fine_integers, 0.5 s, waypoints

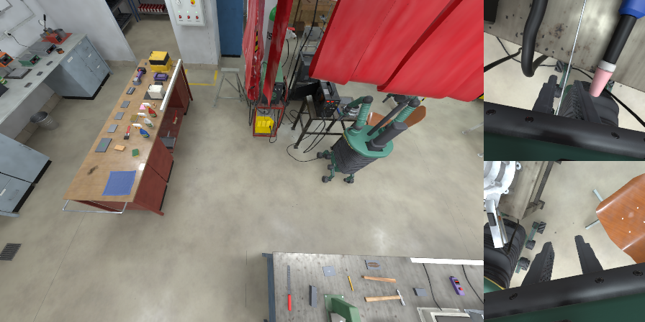R 466 -244 291, 6 -7 -100, 62 -78 9, 36. L 373 223 8, 0 0 -100, 13 -99 0, 25. Base. Camera -1297 1590 1745, 48 0 -88, 3 -100 2
46616,-24409,29075,28834,10045,475,3551,37261,22316,759,-31335,-2068,64,2550,0,0,0

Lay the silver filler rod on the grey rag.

46565,-24433,29032,28834,10044,477,3551,37258,22315,829,-31358,-2023,54,50,54,3,-3
